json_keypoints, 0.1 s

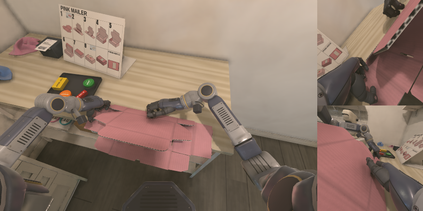R 400 3 40, -40 42 -82, 36 89 28, 0, tips 64 95 79, 23 81 104, 5 85 110, -13 78 106, -32 69 91. L 459 273 2, 1 0 -100, -79 62 -1, 33, tips 15 -14 109, 15 -80 110, 6 -44 74, -10 -40 66, -21 -39 60. Base. Head 0 55. Camera 101 -1 596, 57 0 -82, 0 -100 0
{"right": {"points": [447.4, -47.0, 138.3, 396.3, -6.0, 37.3, 403.5, 11.8, 42.9], "thumb": [64.5, 95.2, 79.5], "index": [23.4, 80.7, 104.4], "middle": [5.2, 84.9, 109.5], "ring": [-13.2, 78.2, 105.7], "little": [-31.6, 68.7, 91.2]}, "left": {"points": [458.1, 273.1, 122.1, 438.4, 289.9, 1.9, 480.6, 257.0, 2.4], "thumb": [15.1, -13.5, 109.2], "index": [15.4, -80.3, 110.2], "middle": [6.0, -43.6, 74.1], "ring": [-9.7, -40.2, 66.3], "little": [-21.4, -39.4, 59.8]}, "base": [0.0, 0.0, 0.000], "head": [0.003, 0.966]}

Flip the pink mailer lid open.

{"right": {"points": [445.4, -43.8, 132.6, 395.9, -4.9, 29.9, 403.0, 13.1, 35.2], "thumb": [64.4, 95.2, 79.5], "index": [23.3, 80.5, 104.7], "middle": [4.7, 84.3, 110.9], "little": [-31.6, 68.5, 90.9]}, "left": {"points": [458.5, 273.1, 109.7, 436.6, 290.5, -10.2, 480.4, 256.6, -10.3], "thumb": [19.1, -13.7, 112.1], "index": [14.3, -83.4, 112.5], "middle": [6.0, -42.8, 74.2], "ring": [-9.8, -40.9, 66.2], "little": [-21.1, -39.8, 59.6]}, "base": [-0.1, -0.1, 0.000]}
